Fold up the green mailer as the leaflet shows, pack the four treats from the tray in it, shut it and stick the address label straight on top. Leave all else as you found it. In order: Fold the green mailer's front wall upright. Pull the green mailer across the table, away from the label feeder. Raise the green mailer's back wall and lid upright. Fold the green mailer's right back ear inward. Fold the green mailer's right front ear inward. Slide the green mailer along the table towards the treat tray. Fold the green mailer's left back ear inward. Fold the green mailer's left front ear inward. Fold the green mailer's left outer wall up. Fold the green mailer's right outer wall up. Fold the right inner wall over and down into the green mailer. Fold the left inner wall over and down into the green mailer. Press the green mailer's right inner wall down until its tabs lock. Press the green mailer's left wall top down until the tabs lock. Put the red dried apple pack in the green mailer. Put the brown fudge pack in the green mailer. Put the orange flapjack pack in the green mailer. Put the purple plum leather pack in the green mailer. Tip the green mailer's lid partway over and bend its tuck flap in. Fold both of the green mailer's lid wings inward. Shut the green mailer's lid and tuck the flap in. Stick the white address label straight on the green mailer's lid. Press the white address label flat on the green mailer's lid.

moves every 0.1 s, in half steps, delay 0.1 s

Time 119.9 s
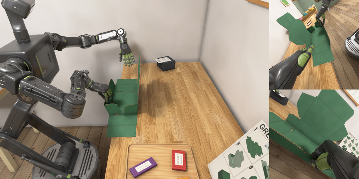C533 R450672489524597500597476498000t515536624i522549625m504550625r487549621l472549609e426626413 L473658587500600500474500597028t555396574i526360601m504346601r483358601l460377585e398622612

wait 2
Rt500508498i499497499r500499500
Rt500501500i500501500m500499500r500499500
Rt500498500i500502501m500502500r500502500l500502500
Rt500496500i500504501m500505500r500503499l500505500
Rt500491499i500514501m500511500r500510500l499511500
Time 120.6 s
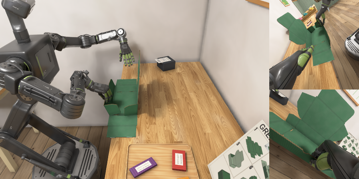C533 R450672488524597500597476498001t515534625i521549625m504550625r487550622l472549609e426625413 L473658587500600500474500597028t555396574i526360601m504346601r483358601l460377585e398622612

Rt500480499i501529499m500522501r500521500l500525500
Rt500486500i500524499r500518500l500521500
Rt500494500i500514499
Ri499502500r500507500l501506499
hold
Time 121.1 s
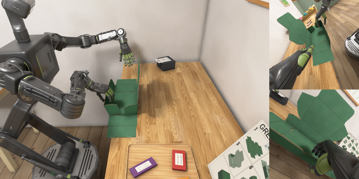C533 R450672488524597500597476498042t515517624i522575625m504573626r487570621l472574609e426625413 L473658587500600500474500597028t555396574i526359601m504346601r483358601l460377585e398622612

hold
Ri500499500
hold
hold
R494484499499500503500t500498500i500502500m500502500r500502500l500502500 L501500497500498500500
R493468500499502503500t500497500i500503500m500503500r500503500l500503500 L502506496500494500500
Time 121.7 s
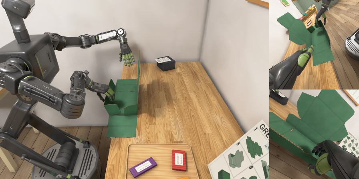C533 R450672488524597499597476498039t515519624i521574625m504574626r487574621l473576609e426625413 L474658587500600500474500597028t555396574i526359601m504346601r483358601l460377585e398622612

R493458500501500504500 L510518486500492500500
R493458500501496504500i500502500m500502500r500503500l500502500e509474499 L519530475500494500500
R494462499501496504500 L530540466500494500500
R501470502499496506500 L533542463502492499500
R517482508499492510500 L533540470502492499500
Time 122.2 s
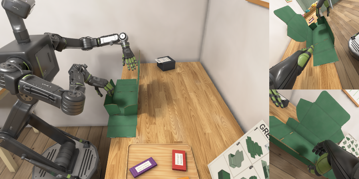C533 R448662489520598500598480500046t515517624i521577625m504577626r487578621l473580609e427621413 L479666582500600500468500595028t555396574i526359601m504346601r483358601l460377585e400626609

R537490516501490512500 L532538479500494500500
R556496523499488513500 L533536485500494500500
R569496528499488513500 L530532487
R567500528501490512500e509484518 L527526487501496497500
R557508524501490509500 L524518486
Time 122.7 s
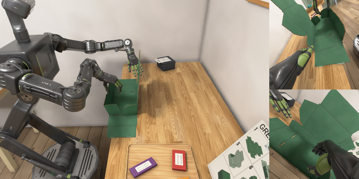C533 R462660495509600500599492509046t515517624i521577625m504577626r487579621l473580609e429617414 L488676578499600500463500593028t555396574i526359600m504346601r483358601l460377585e408630601

R548526521500492507500 L520514487
R544544519500492507500 L519512485
R534554515500492507500 L516508484
R526560509501494504500 L515506483
R515560504e496524512 L513506477500506500500
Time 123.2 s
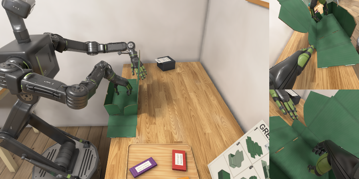C533 R474671500500600500599500517046t515517624i521577625m504577626r487579621l473580609e430618420 L494680574500600500462500593028t555396574i526359600m504346601r483358601l460377585e413630595

R506558498 L511504473500510500500
R502546496 L506504477500510500500
R499534498500500500500 L503502483502506499500
R497518499 Lr500501500
R497504499 L497498495r500497496
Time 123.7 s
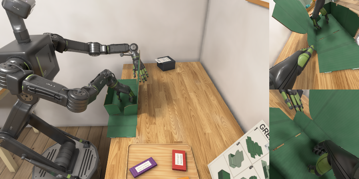C533 R475683501500600500598500518046t515517624i521577625m504577626r487579621l473580609e429625422 L497682569500600500468500595028t555396574i526359600m504346601r483358601l460377585e418630589

Rm500501500
hold
Ri500501500
R497502499 L495496496500502500500i500501500
R497506499m501501500 L492496496500504500500
hold
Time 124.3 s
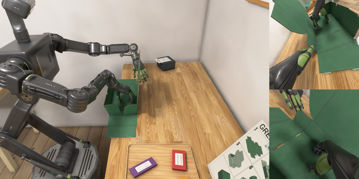C533 R475684501500600500598500518046t514516624i521577625m504577625r487579621l473580609e428625423 L496682569500600500469500595028t555396574i526360601m504346601r483358601l460377585e418630589

L494498499i501495494
Rt501499500
hold
hold
Rm499501500 L489496498500504500500i500497496
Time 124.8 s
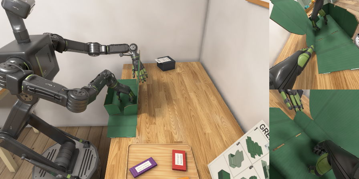C533 R475684501500600500598500518046t514516624i521577625m505578625r487579621l473580609e428625423 L496682569500600500470500595028t555396574i527360601m504346601r483358601l460377585e418630589

L476496497500506500500
Rt502500501 L462498497500506500500
Ri501502501 L453498495i501497495
L452496489500498500500
Ri501502500 L453494484500494500500i501496494e456508539
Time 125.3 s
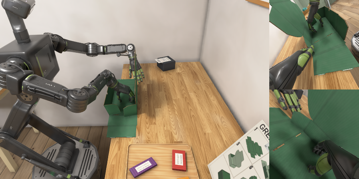C533 R475684501500600500598500518047t514516624i521577625m504578625r487579621l473580609e428625423 L489682568500600500473500596028t555396574i526359601m504346601r483358601l460377585e412633595

Rt503499500m500499500 L454492478498490501500i502496494
R496506498 L458492473498486501500i502496493
Ri500502500 L460494469500484500500i503496493
L462494468500484500500i503497493r500501500
L459494467500488500500i503497493r499497496
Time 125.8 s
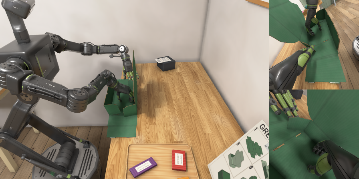C533 R476684501500600500598500518047t514516624i522578625m504578625r487579621l473580609e428625423 L478681562500600501463499593029t555396574i525358599m504346601r483358601l460377585e400635604

L459494467497490499500i502500497
Rt503499500 L461496466497492499500i502496493
L465498466500492500500i502498498
L472498461500490500500r500497496
Rt503499500i499501500 L481498457500486500500i501500501
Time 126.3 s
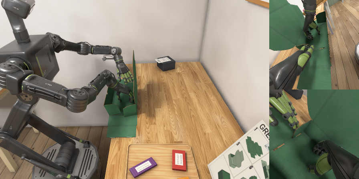C533 R475684501500600500598500518047t515516624i522578625m504578625r487579621l473580609e428625423 L468680554500600500454500589031t555396574i528354591m504346601r482358601l460377585e392635609

L490498453500484500500i500501502
Ri499501501m501500501 L497498452500484500500i498502504m501500500
L499498460500488500500i498501502
L500498471500492500500i499502504
Rt499500500i500501500 L500498486i500501502
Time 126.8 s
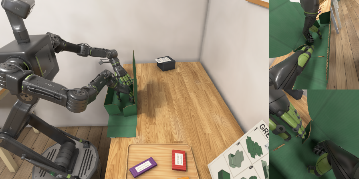C533 R475684501500600500598500518047t517515624i521578626m504577625r487579621l473580609e428625423 L465681543500600500442500581030t555396574i527356595m504347602r483358601l460377585e392638607

Rt498500500
Rm500501500 Lm501499499
Rt497501500
L500498500
L498496516500504500500m501498498
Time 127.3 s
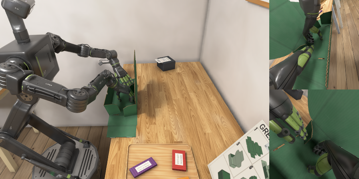C533 R475684501501600500598499518047t517516624i521578626m504577625r487579621l473580609e428625423 L465681541500600500440500580029t555396574i527357597m504347603r483358601l460377585e393639606

Rt497500500 L497492536500508500500
L496486551502512499500
L490480557500514500500
L481472554497512499500
Ri501500500 L472466548495508496500m500501501
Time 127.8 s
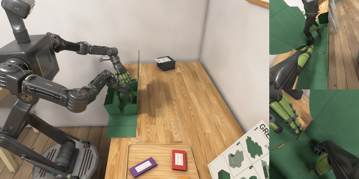C533 R475684501501600500598499518047t515516624i521578626m504578625r487579621l473580609e428625423 L465678551500600500447501585030t555396574i527357597m505346601r483358601l460377585e389634611

Rm499501500 L461460538492506496500
L449456535489504495500
L440466526489504495500
Rm500501500 L436482516489504495500m499500500
L429494509487504494500
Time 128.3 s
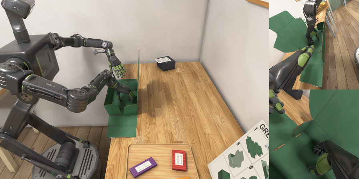C533 R475684501500600500598500517047t515516624i521578625m504578625r487579621l473580609e428625423 L453669561505600492452510587029t555396574i527357597m505347602r483358601l460377585e375621621

L425502507487506494500
Rt499500501 L428506505487506494500
L435512503487504494500
Rm500499500 L445528503489500495500
L452542501489498495500
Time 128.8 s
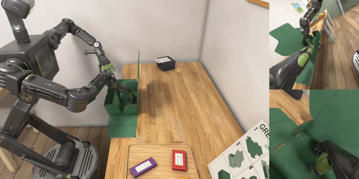C533 R475684501500600500598500517047t515517625i521578625m504578625r487579621l473580609e428625423 L435670563510597480457522588029t555396574i527357597m504347602r483358601l460377585e366591625

L461556495491500497500
Rt499499500 L471564493492502496500
L490566492
Rt499499499 L508560494499500498500
Rt499498499i499499499 L518544495
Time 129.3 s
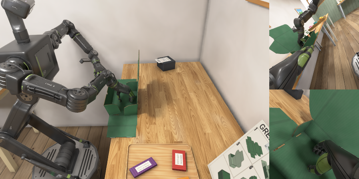C533 R475684501500600500598500518046t515517625i521578626m504578625r487579621l473580609e429625423 L427685562514595473458531585029t555396574i527357597m504347602r483358601l460377585e365598626

L521528495
Ri499499500 L514512496500500500500
hold
Ri500500501m500501501
hold
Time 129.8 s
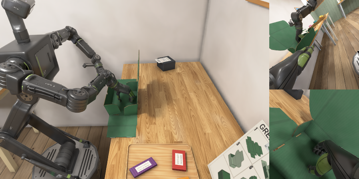C533 R475684501500600500598500518046t515516624i521577625m504577625r487579621l473580609e428625423 L431692561514595472458531585029t555396574i527357597m504347602r483358601l460377585e366608625

Ri501501500 L502498499
Rt500500501m501501500 L512496499500502500500
L523492502500504500500
Rt501500500 L536490503503508501500
Rt501500500 L545488503503510501500
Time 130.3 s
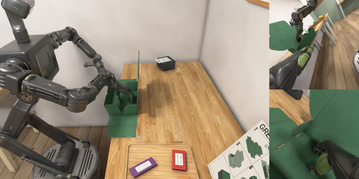C533 R475684501500600500598500518047t514516624i521578625m504578625r487579621l473580609e428625423 L433692562513595472459531586029t555396574i527357597m504347602r483358601l460377585e367609625

L550486503504510502500r499497496
Ri499500500 L551486504504512502500r499497495
Rm499501501 L552484506506514501500r498496494
L552482506506516501500r498496493
L550480503506518501500r497496493e547524480
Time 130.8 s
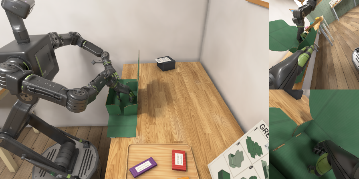C533 R475684501500600500598500518047t514516624i521578625m505578625r487579621l473580609e428625423 L446689563509596474469527591029t555396574i527357597m504347602r484358602l460377585e374618622

Ri500500501 L545480499506518501500r497496493
Rt502501500 L542480491508518502500r498497494
L538482484513518501500r501500500
L533480478516518502500
L530480473516518502500m499499498r501501500
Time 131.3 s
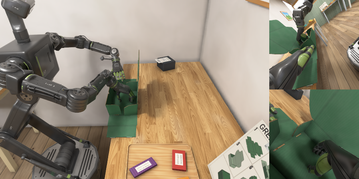C533 R475684501501600500598499518047t515516624i521577626m504578626r487579621l473580609e428625423 L458684563503598480485520597029t555396574i527357597m505347603r482356599l460377585e387624616

Ri501501499 L526482471514520500500r500501500
L522484471514520500500m499498498
L519486468513520501500m499499499r500495494
L519486463512518499500
Rt500501500 L517486457511516498500m499499499
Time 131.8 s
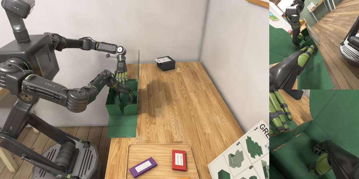C533 R475684501500600500598500518047t516516624i522578625m504578625r487579621l473580609e428625423 L465680556500600492503508600029t555396574i527357597m505347602r483361604l460377585e400626609

L515488454509514499500m499498498
L511490459507510500500r500501500
L508492468504506499500
L502496482502504499500m501501501
Rt499501501i499499501 Lr499495494
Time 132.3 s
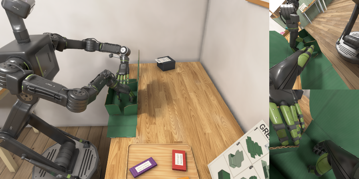C533 R475684501500600500598500518047t516516624i522578625m504578625r487579621l473580609e428625423 L469678547500600500514500599030t555396574i527357598m503346601r483360604l460377586e409626601

Li499499499l500500499
hold
Rt499500500 Li500499498
hold
Ll499499499
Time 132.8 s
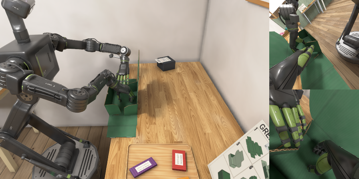C533 R475683501500600500598500518046t515517625i521578626m504578626r487579621l473580609e428625423 L469678546500600499515500599029t555396574i526357597m504347602r483358602l460378585e410626601

Rm501501500 Li501500500l499498499e498512494
Ri500500499 Le497528488
Rt499500499 Ll500500501e496536483
Le495538479
Ll500502503e496538476
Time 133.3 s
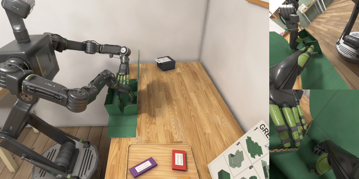C533 R475684501500600500598500518046t515516625i521577625m504578625r487579621l473580609e428625423 L469678546500600499515501599029t555396574i527357597m504347602r483358601l460376584e409631599

Ll500503503e498538475
Rt499500500 Le498538472
Rm499501500 L496498505e495530479
L494496523500494500500i500499500l500499498
L490496543500490500500l500497497
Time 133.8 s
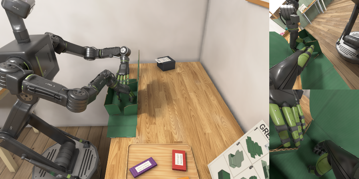C533 R475684501500600500598500518047t515516624i521577625m505578625r487579621l473580609e428625423 L469678547500600499515501599029t555396574i527357597m504347602r483358601l460380588e407641593

Ri500500501m500500501 L485496561497486499500i500499499
Rm500500501 L478498561494482499500l500499499
Rt499500501 L470498549493478500500l500500499
L463502535493476500500i500501500
L456508525492474498500i500501501l500500499
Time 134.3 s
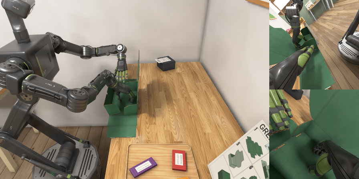C533 R475684501501600500598499518047t515516624i521577626m504578625r487579621l473580609e428625423 L465678560501600495500505600030t555396574i527356596m504347602r483358601l460377585e396640602

Rt500499500i501501500 L450514522489472498500
L446516520489472498500r500501500l500500501
L445518518489472498500r500497496
L444522513489472498500
Ri500501500 L446524510489472498500
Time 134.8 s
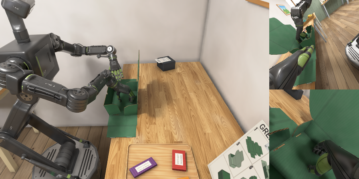C533 R475684501500600500598500518047t515516624i521577626m504578625r487579621l473580609e428625423 L452682566505599486475514596029t555396574i527357597m504347602r483360603l460377585e374639613

Rt501499500 L453524505489472498500
L457524500491472497500
Rm500499500 L459526496491472494500
L459528493491472494500
L461528492491472494500
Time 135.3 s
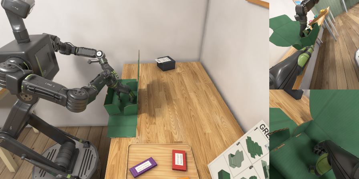C533 R475684501500600500598500518047t515516624i521577625m504578625r487579621l473580609e428625423 L440689567513597479452525584029t555396574i527357597m504347602r483358601l460377585e353636616

L464530490491472494500
L469532487493472493500
Ri499501500 L476534485493472493500
L483534485491472494500
L489536483493472493500
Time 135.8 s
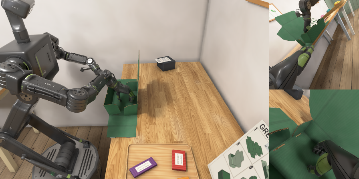C533 R475684501500600500598500518047t515516624i521578625m504578625r487579621l473580609e428625423 L432697564525594476434535566029t555396574i527357597m504347602r483358601l460377585e335642608

L497542481494470492500
L504540478494472492500
L516528477494474492500
L525514481496476493500
L533504485499482496500
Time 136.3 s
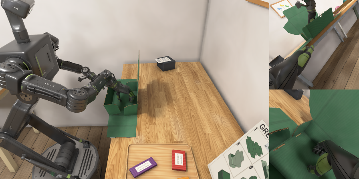C533 R475684501500600500598500518047t515516624i521578625m504578625r487579621l473580609e428625423 L433707560538590478422543545029t555396574i527357597m504347602r483358601l460377585e327652596

L531500489501490497500
L517498493r500501500
Lr499497496
Ri501500500m499499500
hold
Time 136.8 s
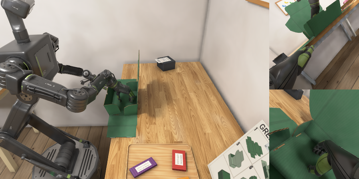C533 R475684501500600500598500518047t515516624i521578625m504578625r487579621l473580609e428625423 L439708558541589481419545537029t555396574i527357597m504347602r483360603l460377585e328658589

L501494497
L501486497r500497496
L502476496
L508468497500502500500
Rm501500500 L514464500500506500500
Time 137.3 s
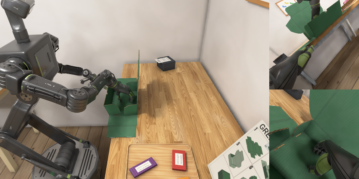C533 R475684501500600500598500518046t515516624i521578625m503577625r487579621l473580609e428625423 L439705557541589481419545537029t555396574i527357597m504347603r483358601l460377585e328658589

L522464504501512502500
Rt500498500 L527466504501516502500m500498498
Ri499499500 L527466501502518503500
Rm500501500 L525466498502518503500i500497497
L522466497503520505500i500497496m500501501
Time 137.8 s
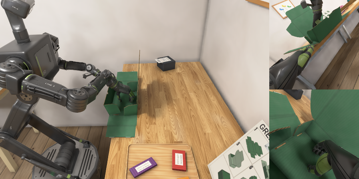C533 R476684501500600500598500518046t516516624i521579625m504577625r487579621l473580609e428625423 L444697558537590478423544547029t555396574i527359600m505346601r483358601l460377585e336655597

L521468498504520507500i500496496
L518468498504520507500
Rt499498501i500498500 L517468493504520507500i501496495
L515468490507522507500
L514470486507522507500
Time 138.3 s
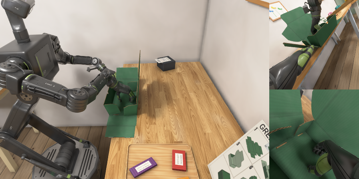C533 R476684501500600500598500518047t515516624i521579625m504578625r487579621l473580609e428625423 L450689558528593476431537562029t555396574i526358599m505347602r483358601l460377585e349650606

Rt499497500i501498500 L513472484507520507500i502496494
L512474482507520507500
Ri501499500 L512476478510520508500i502495493
L512480475509516506500i502495493
L509486477508512504500i502495493
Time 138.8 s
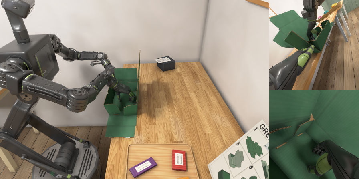C533 R476684501500600500598500517047t515516625i521577625m504578625r487579621l473580609e428625423 L453683554516596479442527577029t555396574i526358599m505347602r483358601l460377585e363646609

L504490485505508504500i502496493
Ri500501500 L501494490i503496492
L498498494500502500500
Rt502500500 Li504496492
Rt503500500i500502500 Li504497493
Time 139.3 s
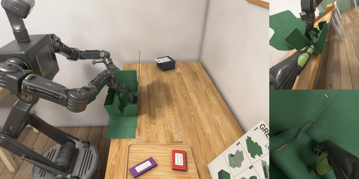C533 R475684501500600500598500518048t513514624i521576625m504578625r487579621l473580609e428625423 L455681551512597481446522581029t555396574i525356596m505347602r483358601l460377585e369646609

Rt503501500 L497498499i504497495
L497500509500498500500
Rt504502501i500503501 L496506522500496500500
L490512531502494499500i502499499
L481514532502490499500
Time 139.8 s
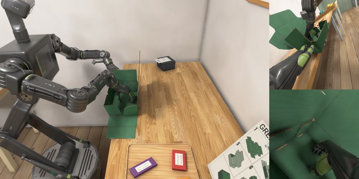C533 R475684501500600500598500518048t513514624i521577625m504578625r487579621l473580609e428625423 L454682554512597481445522580031t555396574i528354590m505347602r483358601l460377585e368646610

Rt505502500 L468516528500488500500i501500502
L463514520500490500500i500500502
L465510512500492500500i499501503
R499500498i500503500 L466504506i498502503
R498488497 L457496505503496501500i498502504
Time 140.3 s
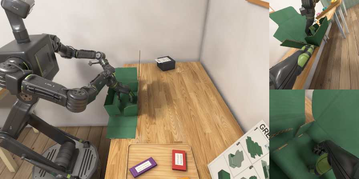C533 R475684501500600500598500518047t516516625i521577626m504578625r487579621l473580609e428625423 L447686560514597482438523575031t555396574i529354592m505347602r483358601l460377585e356642612

R499472498t500501499 L446488505503496501500i499502504
R498452497t498500500i500499500 L436480505503496501500
R496442493502498499500t497499500 L441472501502496503500
R494440484501492497500e506464477 L465464495502498503500
R494440473501488497500 L491460487505500504500
